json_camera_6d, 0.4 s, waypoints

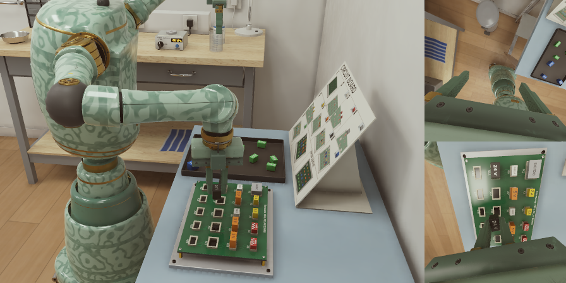R 10 107 943, -1 87 48, 100 -2 5, 19. L 26 -410 1457, 0 88 48, -4 48 -88, 110. Base. Camera 654, 0 -88 -48
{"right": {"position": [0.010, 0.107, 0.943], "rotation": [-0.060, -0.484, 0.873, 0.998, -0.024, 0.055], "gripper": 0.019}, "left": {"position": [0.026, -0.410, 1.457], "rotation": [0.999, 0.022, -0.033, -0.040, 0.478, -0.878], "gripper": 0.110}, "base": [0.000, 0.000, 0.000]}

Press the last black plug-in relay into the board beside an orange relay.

{"right": {"position": [0.008, 0.152, 0.909], "rotation": [0.132, -0.470, 0.873, 0.991, 0.067, -0.113], "gripper": 0.000}, "left": {"position": [0.026, -0.410, 1.457], "rotation": [0.999, 0.022, -0.033, -0.040, 0.478, -0.878], "gripper": 0.110}, "base": [0.000, 0.000, 0.000]}
